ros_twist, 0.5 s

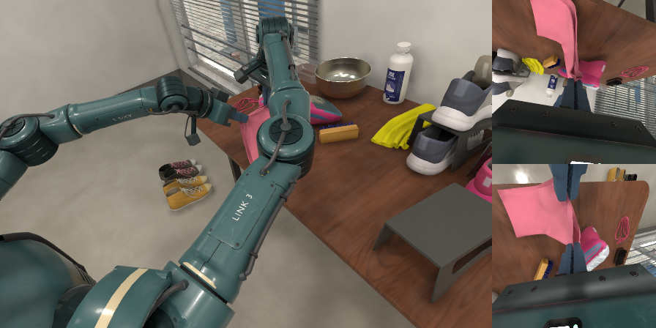R 669 -268 168, 26 18 -95, 54 78 30, 2. L 602 -206 166, 55 -50 -67, 66 75 -2, 3. Camera -18 -404 579, 71 25 -66, 19 -97 -16

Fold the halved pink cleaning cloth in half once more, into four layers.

right_twist: {linear: {x: -0.020, y: -0.022, z: -0.071}, angular: {x: 0.04, y: 0.08, z: -0.11}}
right_gripper: {position: 0.000}
left_twist: {linear: {x: -0.016, y: -0.014, z: -0.072}, angular: {x: 0.00, y: -0.02, z: -0.06}}
left_gripper: {position: 0.000}
